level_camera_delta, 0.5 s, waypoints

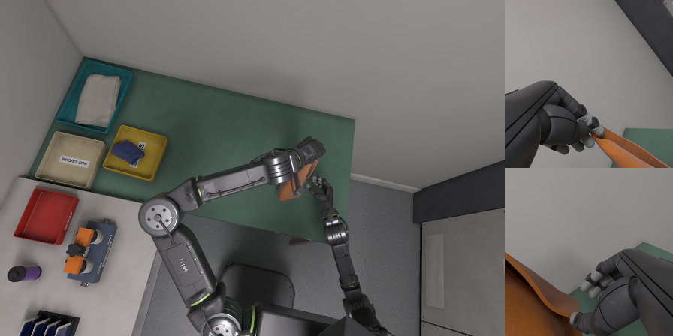R 336 1010 272, -73 20 66, 67 0 74, 26, tips 12 20 104, 18 59 106, 3 59 106, -11 59 103, -23 61 92. L 271 776 291, 34 91 23, -76 41 -51, 0, tips 11 -51 99, 20 -39 105, 3 -35 103, -11 -38 102, -23 -40 91. Base. Camera 1213, 10 95 30, 99 -11 0

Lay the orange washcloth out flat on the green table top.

R487510507504522503501t500500500i500500500l500500500 L499500500500500500501t504492495i497509496m501502499r500500500l500500500 B500500500
